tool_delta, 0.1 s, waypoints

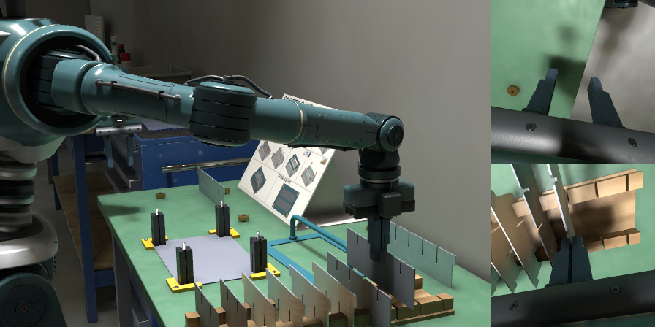R 215 424 1114, 1 100 0, 94 -1 33, 2. L -323 383 1688, 0 100 0, -94 0 -33, 40. Base. Camera 529, -1 23 97, 100 3 0

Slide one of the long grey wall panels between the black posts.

R535490473501501499499 L500500500500500500500 B500500500
